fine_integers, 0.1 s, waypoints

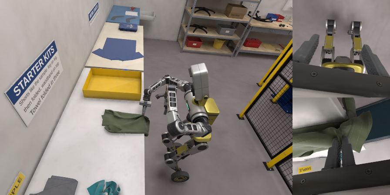R 447 -117 852, 16 73 -67, -98 21 0, 5. L 301 36 1094, 0 0 -100, -16 -99 0, 82. Base. Camera 584 882 2010, -10 -72 -68, -99 4 11
44663,-11744,85249,-15073,18688,6726,508,30149,3555,109414,31290,-2510,17,8150,0,0,0

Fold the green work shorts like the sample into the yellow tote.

44676,-11722,85333,-15115,18717,6726,694,32148,3473,107414,31252,-2890,35,7250,21,-1,6
